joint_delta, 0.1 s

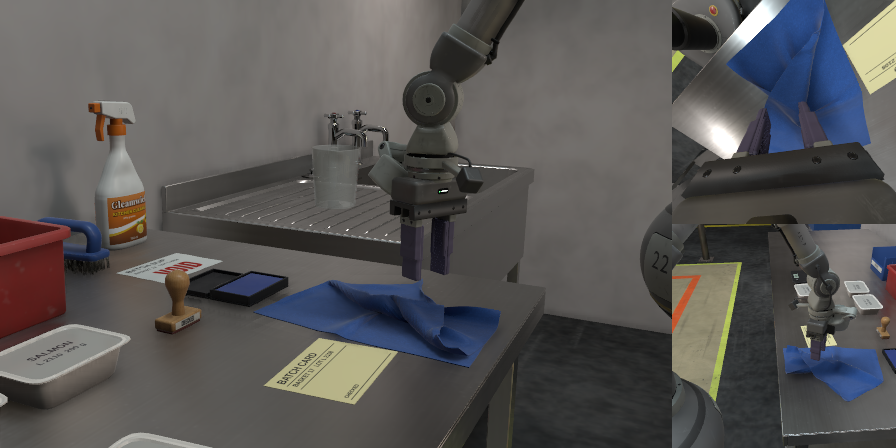R joints -2 48 -18 106 28 30 37, 497 -98 75, 0 0 -100, 95 30 0, 41. Torso joints 271. Camera 904 722 340, -31 -92 -22, -95 32 1

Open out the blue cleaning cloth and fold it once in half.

R532503472499524513540503
